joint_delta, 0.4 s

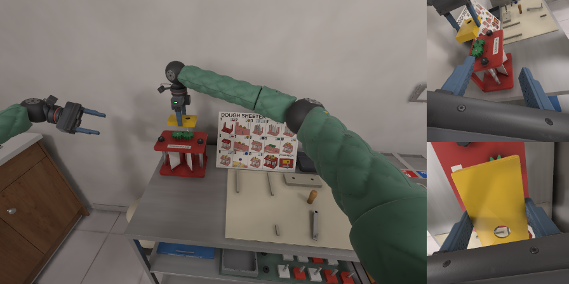R joints 84 21 -77 77 82 -99 -19, 916 -22 1150, -1 -1 -100, 96 -29 0, 71. L joints 75 56 -75 82 152 -73 62, 854 302 1197, -11 -95 -31, -79 27 -55, 65. Torso joints 789. Base. Camera 154 -12 1563, 79 -17 -59, -20 -98 1

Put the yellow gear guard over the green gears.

R479489480481481539493490 L500501500502500501500500 B500500500
